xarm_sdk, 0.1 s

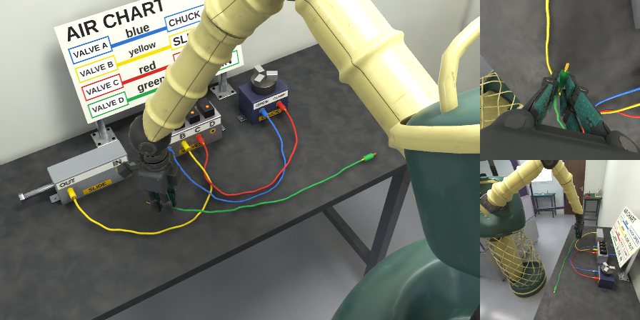R 750 -138 83, 0 0 -100, 49 -87 0, 12. Base. Camera 60 306 1131, 46 -47 -75, -73 -69 -2
arm.set_servo_cartesian([750.3, -138.2, 83.1, -179.9, -0.1, 29.3])
arm.set_gripper_position(92)
base.move(0.0, 0.0, 0.0)

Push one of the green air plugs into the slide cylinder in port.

arm.set_servo_cartesian([773.2, -136.8, 84.2, -179.9, 0.0, 20.3])
arm.set_gripper_position(3)
base.move(0.2, 0.0, 0.0)
